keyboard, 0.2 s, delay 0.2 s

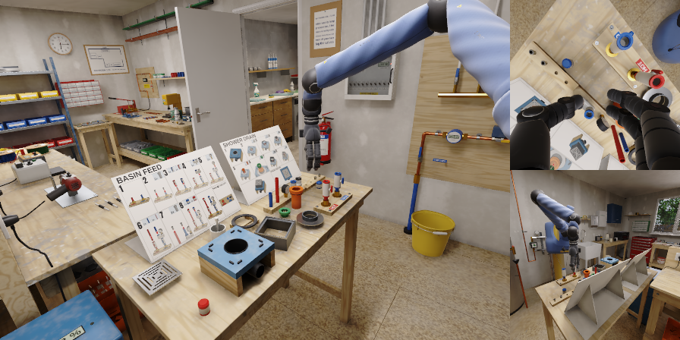R 217 402 1104, 0 100 1, 1 1 -100, 39, tips 0 -32 176, 15 30 178, -15 30 178. Base. Camera 560, -2 35 94, 100 7 0

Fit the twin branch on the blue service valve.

> a14 f7 w6 q12 x1
